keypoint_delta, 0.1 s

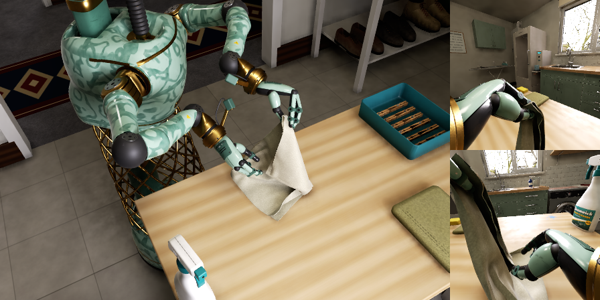R 35 760 646, 74 66 13, 13 4 -99, 17, tips 13 19 105, 13 59 105, 5 37 62. L 112 629 656, 23 64 -73, -96 26 -8, 0, tips 12 -31 106, 21 -38 104, 6 -41 106. Camera 1626, -4 73 68, 100 6 0

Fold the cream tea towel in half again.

R514505498499500504500501495t500500500i500500500m500500500 L500500500t503476490i496508496m497511494
